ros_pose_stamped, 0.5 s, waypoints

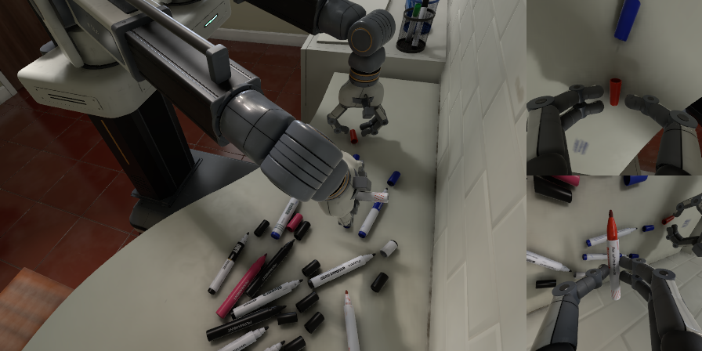R 647 -322 102, 22 53 -82, -14 85 51, 11, tips 0 -14 145, 12 14 146, -12 14 146. L 611 -69 19, 0 1 -100, -95 -31 0, 26, tips 0 22 129, 12 -21 130, -12 -21 131. Camera 657 -664 536, -31 58 -75, 93 36 -10
right_pose: {position: {x: 0.6471, y: -0.3224, z: 0.1018}, orientation: {x: -0.037, y: 0.953, z: 0.273, w: 0.128}}
right_gripper: {position: 0.0111}
right_thumb: {thumb_x: 0.0000, thumb_y: -0.0145, thumb_z: 0.1451}
right_index: {index_x: 0.0115, index_y: 0.0137, index_z: 0.1463}
right_middle: {middle_x: -0.0115, middle_y: 0.0137, middle_z: 0.1463}
left_pose: {position: {x: 0.6111, y: -0.0686, z: 0.0191}, orientation: {x: -0.808, y: 0.589, z: 0.004, w: 0.004}}
left_gripper: {position: 0.0258}
left_thumb: {thumb_x: 0.0000, thumb_y: 0.0221, thumb_z: 0.1292}
left_index: {index_x: 0.0115, index_y: -0.0209, index_z: 0.1304}
left_middle: {middle_x: -0.0115, middle_y: -0.0207, middle_z: 0.1308}

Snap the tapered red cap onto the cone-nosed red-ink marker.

right_pose: {position: {x: 0.6469, y: -0.3224, z: 0.1019}, orientation: {x: -0.037, y: 0.953, z: 0.273, w: 0.128}}
right_gripper: {position: 0.0000}
right_thumb: {thumb_x: 0.0000, thumb_y: -0.0048, thumb_z: 0.1410}
right_index: {index_x: 0.0115, index_y: 0.0062, index_z: 0.1437}
right_middle: {middle_x: -0.0115, middle_y: 0.0061, middle_z: 0.1437}
left_pose: {position: {x: 0.6083, y: -0.0692, z: 0.0122}, orientation: {x: -0.808, y: 0.590, z: 0.002, w: -0.001}}
left_gripper: {position: 0.0261}
left_thumb: {thumb_x: 0.0000, thumb_y: 0.0220, thumb_z: 0.1288}
left_index: {index_x: 0.0115, index_y: -0.0207, index_z: 0.1301}
left_middle: {middle_x: -0.0115, middle_y: -0.0210, middle_z: 0.1305}
